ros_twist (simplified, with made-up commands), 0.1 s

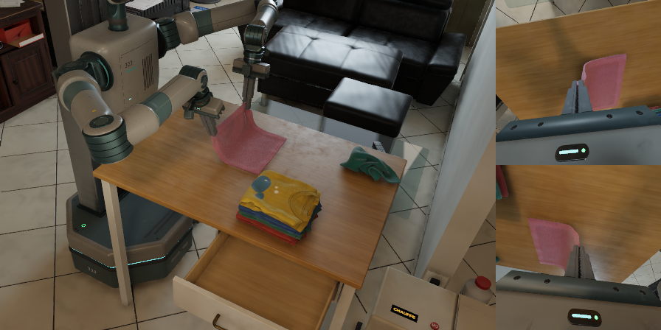R 460 -50 873, 5 39 -92, -100 -1 -6, 2. L 474 180 864, 6 -23 -97, 100 0 6, 3. Base. Camera 1074 -1150 1728, -31 72 -62, 89 45 7

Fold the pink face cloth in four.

right_twist: {linear: {x: 0.074, y: 0.000, z: -0.005}, angular: {x: -0.08, y: 0.36, z: -0.03}}
right_gripper: {position: 0.000}
left_twist: {linear: {x: 0.073, y: -0.006, z: -0.010}, angular: {x: 0.04, y: 0.29, z: -0.08}}
left_gripper: {position: 0.000}
cmd_vel: {linear: {x: 0.000, y: 0.000}, angular: {z: 0.00}}
